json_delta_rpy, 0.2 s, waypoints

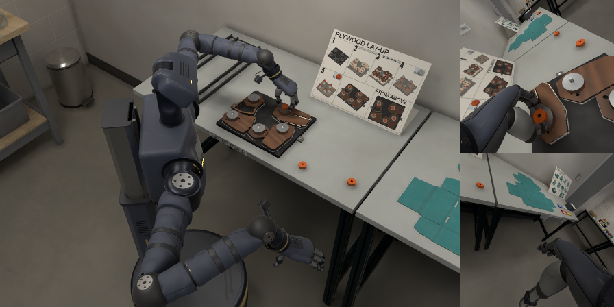R 382 -419 155, 0 0 -100, 100 0 0, 96, tips 15 -12 123, 21 106 124, 4 106 125, -13 107 122, -28 104 102. L 480 363 64, 0 0 -100, -85 53 0, 23, tips 16 -25 124, 24 -64 125, 6 -63 125, -10 -42 56, -22 -42 51. Base. Camera 182 -1124 1351, 3 69 -72, 100 -8 -4

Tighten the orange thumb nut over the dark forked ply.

{"right": {"position": {"x": -0.1, "y": -0.4, "z": -0.1}, "thumb": {"thumb_x": 0.0, "thumb_y": 0.1, "thumb_z": 0.0}, "index": {"index_x": 0.0, "index_y": -0.1, "index_z": 0.0}, "ring": {"ring_x": 0.0, "ring_y": -0.1, "ring_z": 0.0}}, "left": {"position": {"x": 0.0, "y": -1.0, "z": 0.9}, "rotation": {"roll": 0.0, "pitch": 0.0, "yaw": -20.0}, "grip": 0.09, "thumb": {"thumb_x": 2.8, "thumb_y": -28.5, "thumb_z": -10.0}, "index": {"index_x": -2.5, "index_y": 15.2, "index_z": -5.1}, "middle": {"middle_x": -0.3, "middle_y": 12.6, "middle_z": -5.3}, "ring": {"ring_x": 0.1, "ring_y": -1.9, "ring_z": -0.9}, "little": {"little_x": 0.4, "little_y": 0.0, "little_z": -0.2}}, "base": {"forward": -0.1, "left": 0.0, "turn_left": 0.0}}
